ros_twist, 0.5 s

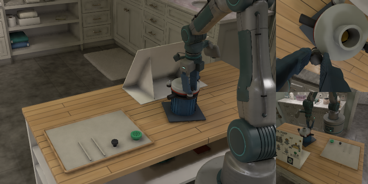R 502 -97 165, 5 -13 -99, 34 -93 14, 25. Camera -511 624 805, 80 -37 -48, -41 -91 2

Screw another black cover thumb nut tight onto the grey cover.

twist: {linear: {x: 0.000, y: -0.004, z: 0.004}, angular: {x: 0.01, y: -0.01, z: -0.11}}
gripper: {position: 0.040}
